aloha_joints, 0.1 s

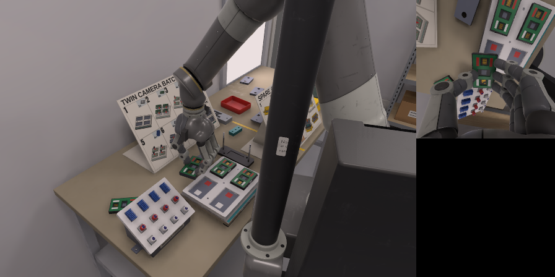R joints -84 17 -20 124 -3 46 145, 233 391 159, 0 1 -100, -17 -99 -1, 31, tips 0 -29 176, 30 26 178, 0 26 178, -30 26 178. Torso joints 765. Base. Camera -413 175 739, 78 21 -59, 26 -97 0
[-1.462, 0.293, -0.343, 2.169, -0.050, 0.810, 2.537, 0.20, 0.000, -0.029, 0.176, 0.030, 0.026, 0.178, 0.000, 0.026, 0.178, -0.030, 0.026, 0.178, 0.765, 0.000, 0.000, 0.000]

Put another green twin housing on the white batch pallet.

[-1.442, 0.351, -0.368, 2.229, 0.043, 0.690, 2.673, 0.10, 0.000, -0.020, 0.173, 0.030, 0.022, 0.176, 0.000, 0.021, 0.177, -0.030, 0.021, 0.177, 0.765, 0.000, 0.000, 0.001]
